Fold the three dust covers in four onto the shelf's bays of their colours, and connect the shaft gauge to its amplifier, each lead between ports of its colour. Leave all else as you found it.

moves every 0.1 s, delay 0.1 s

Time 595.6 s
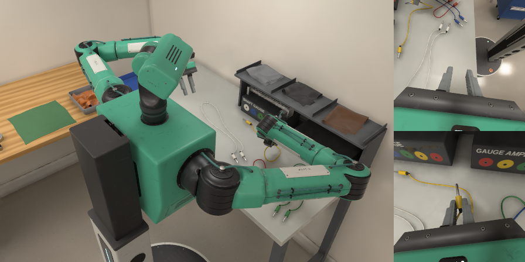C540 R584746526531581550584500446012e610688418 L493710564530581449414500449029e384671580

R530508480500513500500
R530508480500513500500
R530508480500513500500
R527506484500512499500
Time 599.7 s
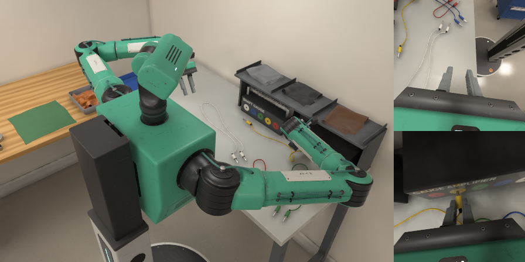C540 R615752524545581537563500423012e611690414 L493710564530581449414500449029e384671580

R503499501
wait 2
R502499500
R500499499e500498501
R499499498e500498501
R498499497e500499501
hold
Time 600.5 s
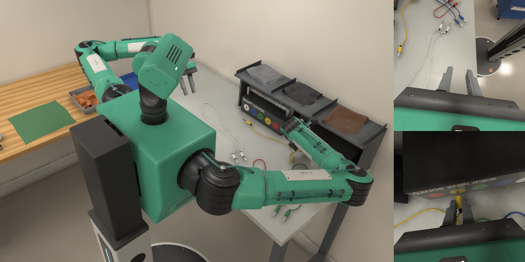C540 R615752524545581537563500423012e611689414 L493710564530581449414499449029e384671580

hold
hold
R500498499
R502498501
R504499502
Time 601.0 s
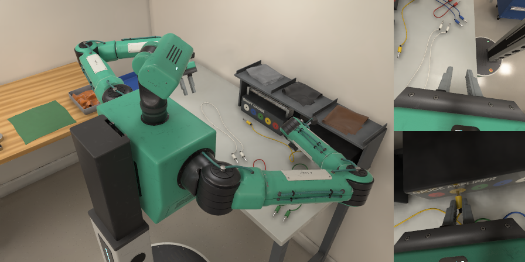C540 R615752524545581537564500423012e611689413 L493710564530581449414500449029e384671580

R506499503
R506499503
hold
hold
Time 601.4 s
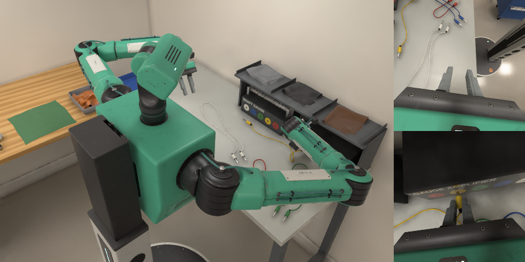C540 R615752524545582537564500423012e611689414 L492709564530581449414500449029e384671580

R502499500
R500499499
R499499498
R498499497
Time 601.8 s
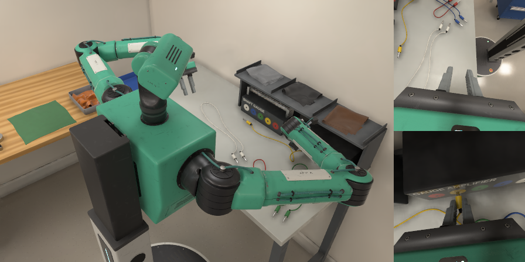C540 R615752524545581537563500423012e611689414 L493710564530581449414499449029e384671581

hold
hold
hold
hold
R499499498500500500514
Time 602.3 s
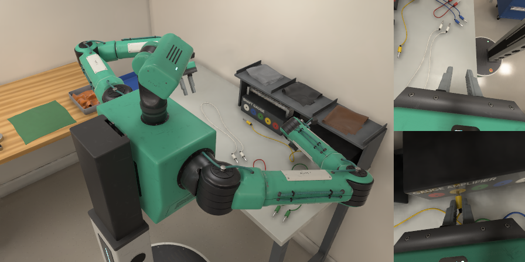C540 R615752524545581537564500423012e611690413 L493710564530581449414500449029e384671580

R500499499
hold
R500498499
R498496497
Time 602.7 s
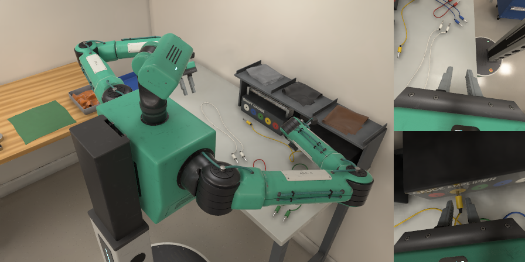C540 R615752524545581537564500423026e611690413 L493710564530581449414500449029e384671580

R496493496
R493487493
R491483492
R490481491
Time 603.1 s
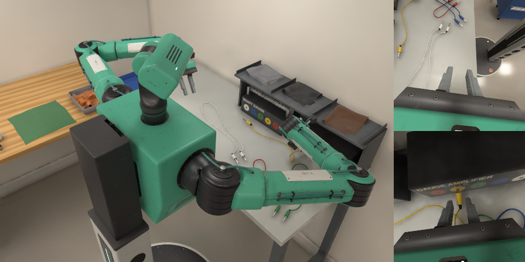C540 R613748522546581537564500423026e611688412 L493710564530581449414500449029e384671580

R490482491e502490495
R492486492e502490496
R494490495
R497495497
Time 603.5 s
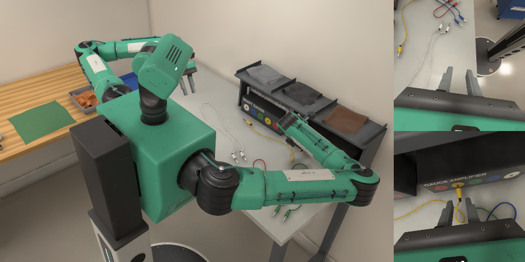C540 R609742519546581537564500423026e612684410 L493710564530581449414500449029e384671580

hold
hold
hold
R493498503500498500500
R485497509500495500506
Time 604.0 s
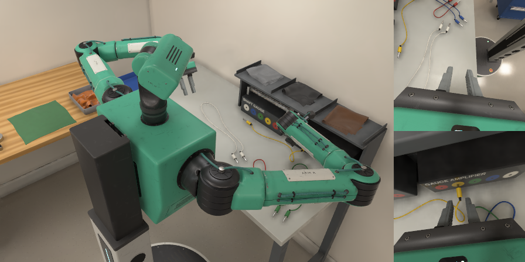C540 R609741519545581537564500423026e612684410 L493710564530581449414500449029e384671580

R475494516501491500500
R466492523501487500505
R460492528500485500500e495498527
R460494530500484500500e494496529
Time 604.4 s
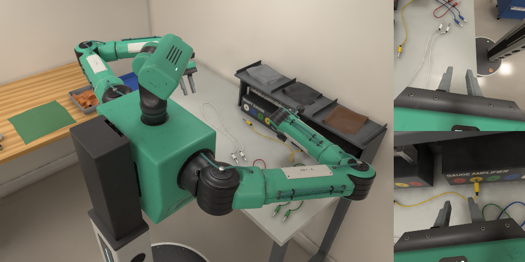C540 R597739527539581544574500433037e611684415 L493710564530581449414500449029e384671580

R463497531500484500500e493497529
R467501532501483501500e492500528
R470503533501482501500
R471504534501482500500
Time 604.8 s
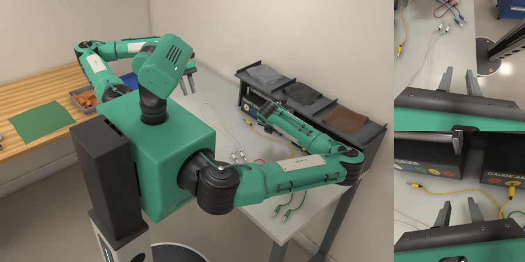C540 R582739541528581552588500453037e608683427 L493710564530581449414500449029e384671580

R471505535501482500500
R471506535500483500500
R473509535500485500500e485504531
R476512536501487501500e483507531
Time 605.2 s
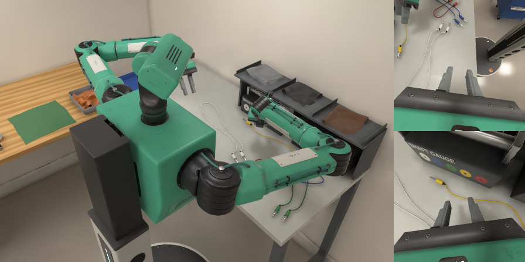C540 R569742556514581557597500477037e604685439 L493710564530581449414500449029e384671580

R480516536501491501500e481511530
R484518534501494500500e479514530
R489516526501496500500e482511525
R494510517
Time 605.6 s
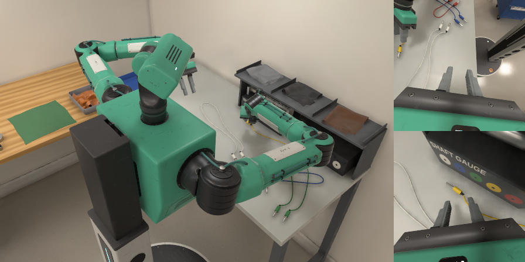C540 R561749571506581558599500489037e596689452 L493710564530581449414500449029e384671580

R498504507
R498500501500500500500
R500499498
hold
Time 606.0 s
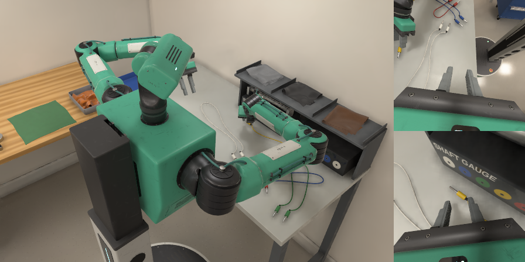C540 R560751574505581558600500490037e592691456 L493710564530581449414500449029e384671580

R500500499500500500504
R500501502
R499503506500500500509
R498506511
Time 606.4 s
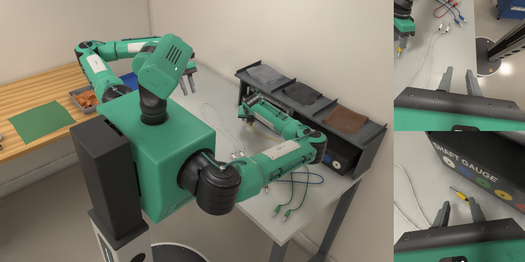C540 R560752575505581558600500490047e592691457 L493710564530581449414500449029e384671580

R498509516501500499503
R498511516
R498512512500500500500
R500511507
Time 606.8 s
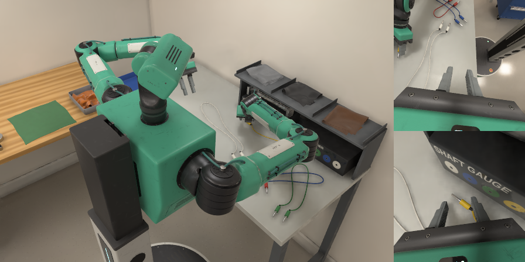C540 R559756582506581559600500490050e587694462 L493710564530581449414500449029e384671580

R500509504
R500507502
R499505501
hold
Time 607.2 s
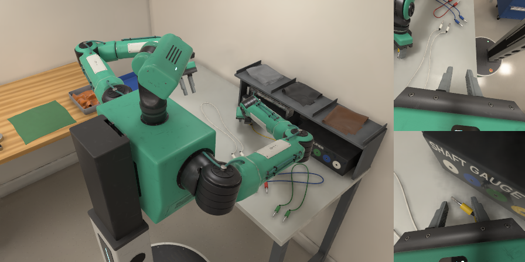C540 R559760584506581558600500490050e584697464 L493710564530581449414500449029e384671580

hold
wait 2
R499499497500498500500
R497499495500496500495
R495499493501494500500
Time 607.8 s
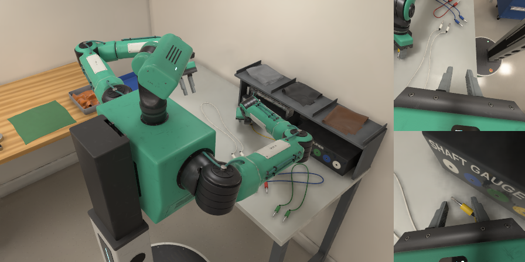C540 R559761584505581558600500491050e584697464 L493710564530581449414500449029e384671580

R493499491501492500494
R492499490500490500500e505497495
R493498491500489500496
R494498491500488500500
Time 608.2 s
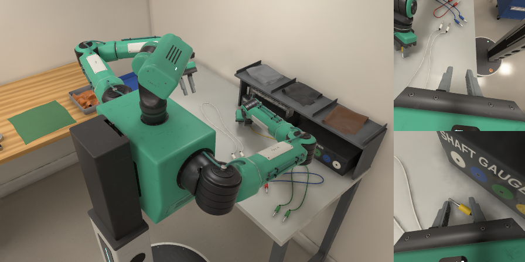C540 R557761581499581559600500502041e587697461 L493710564530581449414500449029e384671580

R495499491500488500495
R496499491500488500500
R496499491500488501496
R496499492500489501500
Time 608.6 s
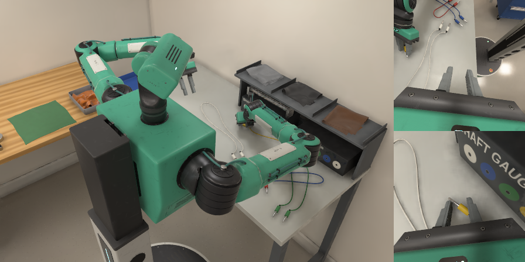C540 R554761578489581558598499520032e589697459 L493710564530581449414500449029e384671580

R497499492500490500500
R497499494500492500500
R497499496501494500500
R498499497
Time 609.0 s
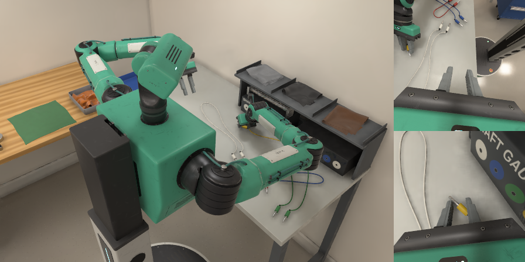C540 R553761575480581555594500534028e590698456 L493710564530581449414500449029e384671580

R499499498500499500500
R500499498
hold
hold
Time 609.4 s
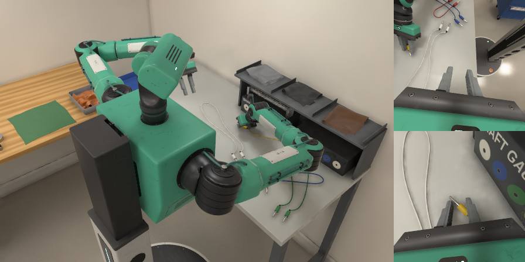C540 R553761575479581555593500537028e590699456 L493710564530581449414500449029e384671580

R501499498500498500500
R503499496500496500505
R506499495500494500500e501501498
R506499494500492500497e501502497
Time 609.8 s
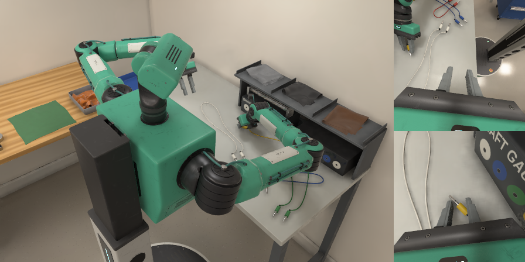C540 R553761575477581554592500539031e591699455 L493710564530581449414500449029e384671580

R504498493501491500500e501504497
R500499492501491501493e501505497
R497499493500492500500e499504499
R495499494500493500497e498504501
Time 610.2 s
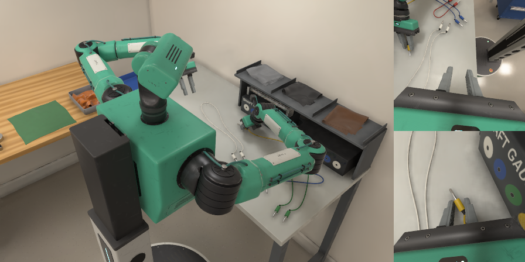C540 R555761572470581551586500550021e592700454 L493710564530581449414500449029e384671580

R495499495500495500500
R497500496
R498499497
hold
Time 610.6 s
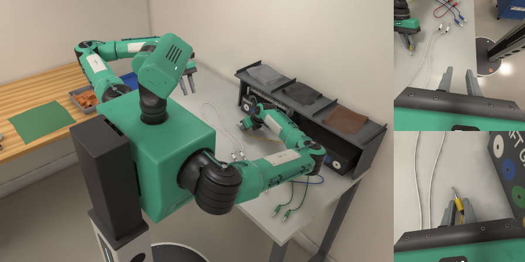C540 R553761571467581549583500556018e592701453 L493710564530581449414500449029e384671580

hold
hold
R500499499500498500495
R499500499500496500491
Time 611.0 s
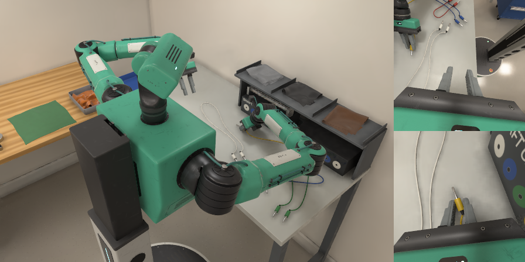C540 R553761570467581549583500556018e592700453 L493710564530581449414500449029e384671580

R499500498500497500486
hold
hold
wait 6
R500497498500502500500
